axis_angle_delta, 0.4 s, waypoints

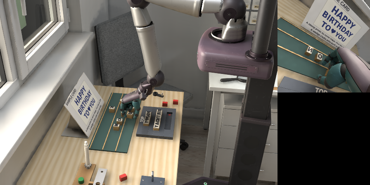R 443 53 44, 0 0 -100, 100 0 0, 18, tips 15 24 124, 15 70 125, 6 43 74, -10 40 66, -21 39 60. Base. Camera 11 1352 986, 25 -82 -51, -96 -29 0

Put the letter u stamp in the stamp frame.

position: 0.5 -1.6 0.8; rotation: 0.00 0.00 1.00 28.0; gripper: 1.7; thumb: 0.0 0.1 0.0; index: 0.0 -0.1 0.0; middle: 0.0 -0.1 -0.1; little: 0.0 0.0 0.0
base: 0.0 0.0 0.0
